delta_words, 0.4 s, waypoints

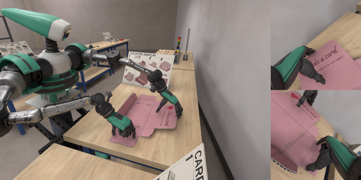R -59 482 519, 1 100 1, 98 -1 -18, 60, tips 20 -6 124, 15 94 125, 6 44 74, -10 40 66, -21 39 60. L 175 452 651, -8 100 2, -94 -8 33, 96, tips 15 12 123, 21 -106 124, 4 -106 125, -12 -107 122, -28 -101 104. Base. Camera 497, 0 43 90, 100 1 0

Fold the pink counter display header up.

R left 4 down 20 away 1 cw 1 open 1t502500500i500499501m500500500r500500499l499500500 L left 37 up 64 away 11 tipright 2 close 1t500499500i500499500m500500500r500501500l499497498 B500500500
